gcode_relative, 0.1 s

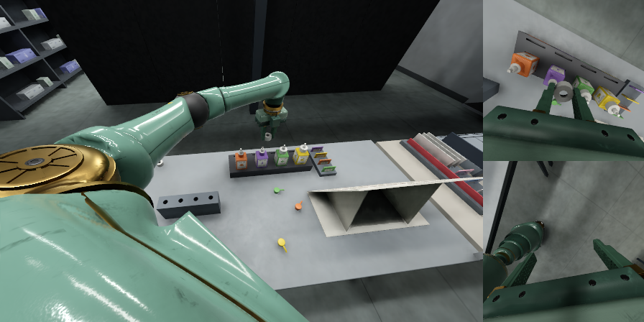R 199 -583 439, 0 0 -100, 0 -100 0, 110. L 585 300 193, -1 1 -100, 84 -54 -1, 33. Base. Head 39 49. Camera 106 51 636, 51 42 -75, 63 -77 0

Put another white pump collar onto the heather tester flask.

T2 G91 G1 X0.0 Y0.0 Z0.0 A0.0 B0.0 C0.0 S0.0
M100 (base) -2.9 2.0 0.1
